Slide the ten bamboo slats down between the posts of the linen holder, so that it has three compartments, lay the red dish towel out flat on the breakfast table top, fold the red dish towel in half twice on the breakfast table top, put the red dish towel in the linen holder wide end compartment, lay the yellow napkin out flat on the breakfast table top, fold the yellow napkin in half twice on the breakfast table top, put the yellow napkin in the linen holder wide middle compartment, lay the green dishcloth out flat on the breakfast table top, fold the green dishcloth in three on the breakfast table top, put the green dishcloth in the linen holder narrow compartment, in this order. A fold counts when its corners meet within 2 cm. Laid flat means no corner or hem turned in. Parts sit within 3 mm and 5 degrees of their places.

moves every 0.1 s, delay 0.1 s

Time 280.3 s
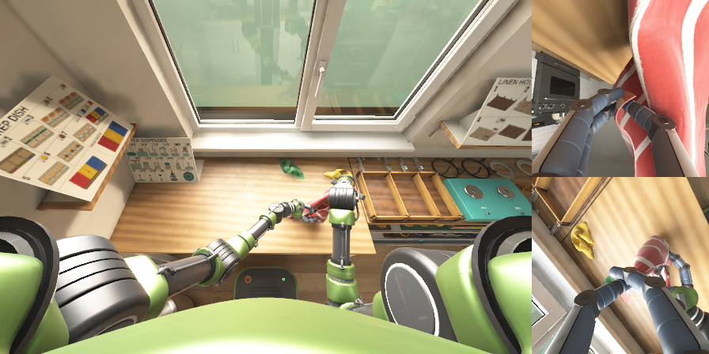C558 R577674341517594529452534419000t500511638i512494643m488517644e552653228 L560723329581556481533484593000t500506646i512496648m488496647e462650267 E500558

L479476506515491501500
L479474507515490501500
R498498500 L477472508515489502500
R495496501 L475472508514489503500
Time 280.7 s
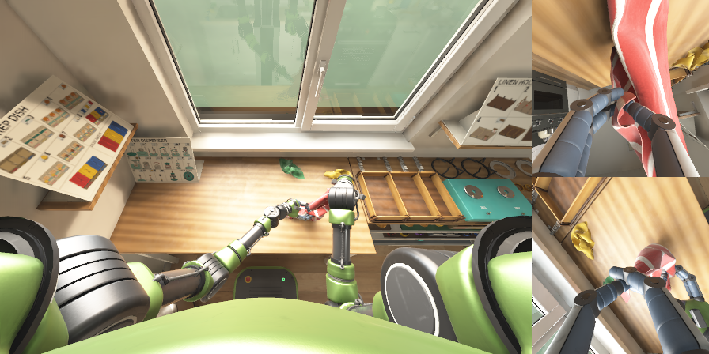C558 R577674341517594529452534419000t500511638i512494643m488517644e552653229 L553716331581559499524468592000t500505646i512496648m488496647e453653257 E500558

R492492502501498500500 L475472507513489504500
R490490503 L476474507511490505500
R490490503500497500500 L481478505509491504500
R493493502 L488485503
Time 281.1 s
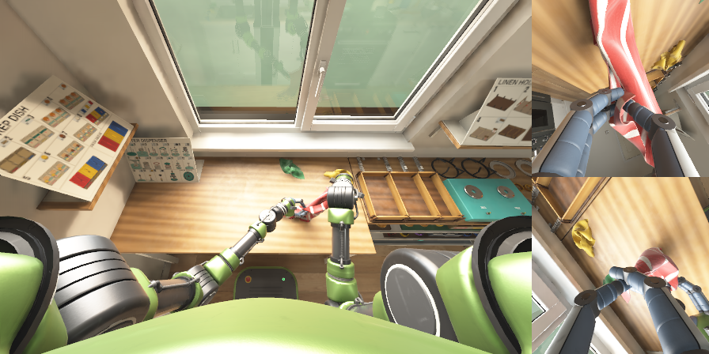C558 R575672342517594530453534419000t500511638i512494643m488517644e553653229 L546708334577561516516457589000t500505646i512496648m488496647e446654249 E500558

hold
L498496500501499500500
R499498500 L498495501501499500500
R497497500 L496493502502498501500
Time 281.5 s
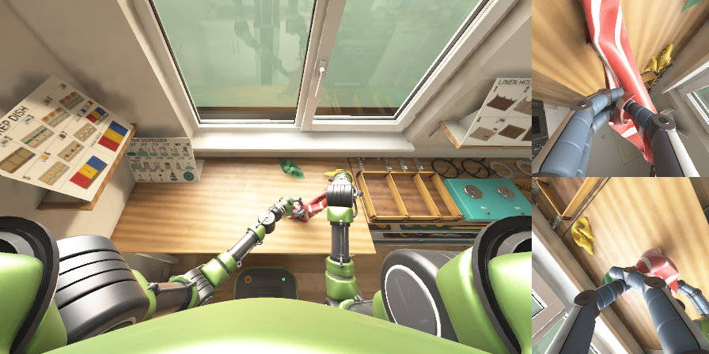C558 R574671343517594529454534418000t500511638i512494643m488517644e553653231 L544705335576562521513454588000t500505646i512496648m488496647e444654246 E500558

R496496501501499500500 L493491502503497502500
R495495501 L492490502503496503500
R494495501 L491490502503496503500
R494495501500499500500 L492488503503496503500
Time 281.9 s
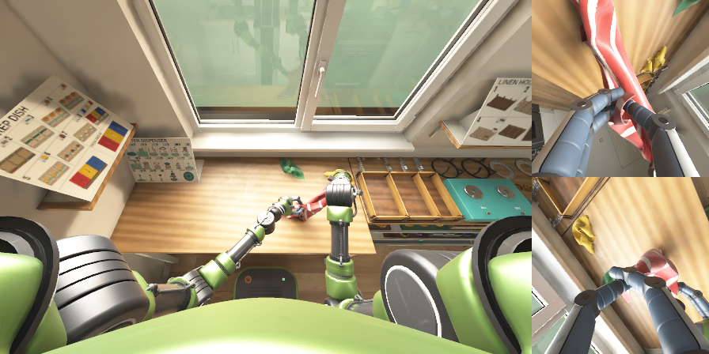C558 R573670344516594530455534418000t500511638i512494643m488517644e553653231 L542703336574562525511452587000t500505646i512496648m488496647e443654245 E500558

R494495502500498500500 L492489503502496503500
R493494503 L490486504503495504500
R489489505500497500500 L483478507505492506500
R483484508500496500500 L475468510506488508500
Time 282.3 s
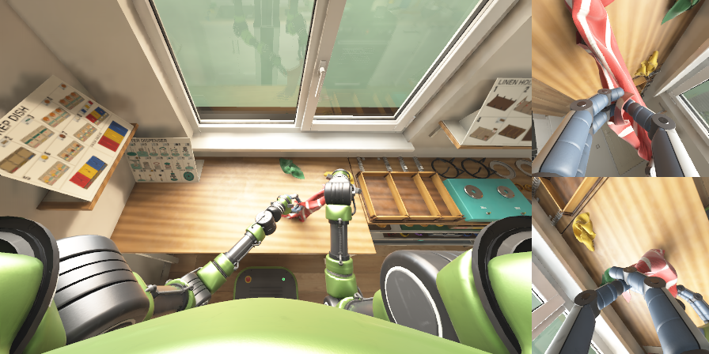C558 R571669345516594530456534417000t500511638i512494643m488517644e553654232 L539700338570564531508449586000t500505646i512496648m488496647e442654243 E500558

R478480510500494500500 L468460514507486510500
R475478511500494500500 L465456517506484511500
R474477512500493500500 L463456519504484512500
R474476513500493500500 L463455520503484512500
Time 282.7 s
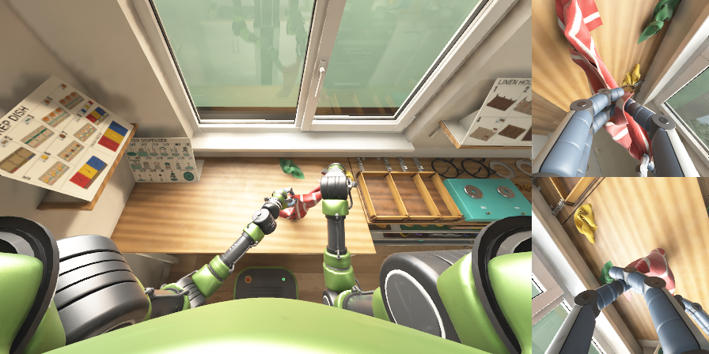C558 R565663348514594531461534415000t500511638i512494643m488517644e554654237 L529688343557568545501444583000t500505646i512496648m488496647e439654240 E500558

R473475514500493500500 L462456519501484512500
R473475514500493500500 L461456518500485512500
R472475514500493501500 L461456517498486511500
R473475514500493501500 L461455517496487511500
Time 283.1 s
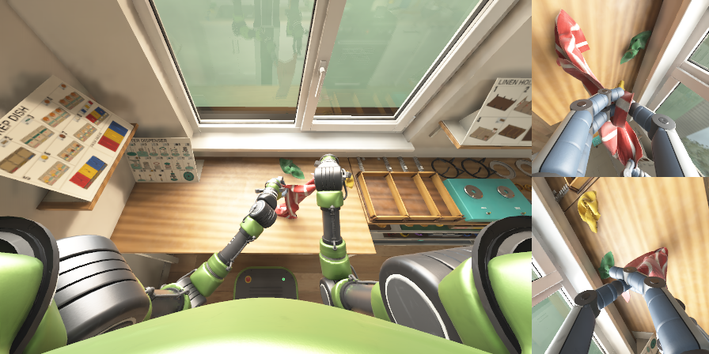C558 R556655353512594532468534412000t500511638i512494643m488517644e554654245 L517674349540574554495443582000t500505645i512496648m488496647e439654240 E500558

R473475513500493501500 L462455515495488511500
R474476513500493500500 L463455513494489510500
R475477512500493500500 L465457512494491510500
R476477511500493500500 L467459512494492509500
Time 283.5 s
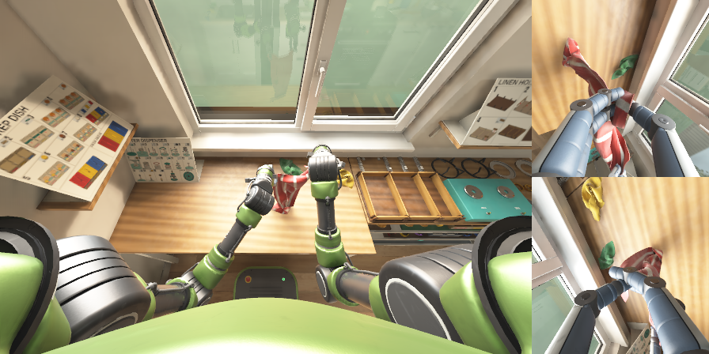C558 R549649357509594533473534410000t500511638i512494643m488517644e552654255 L506662354526580555491446583000t500505645i512496648m488496647e443654244 E500558

R477478509500494500500 L468462512493493509500
R477479509501494500500 L470464513493494508500
R479480508501494500500 L472466513493496508500
R481481509500495500500 L474467513494497507500
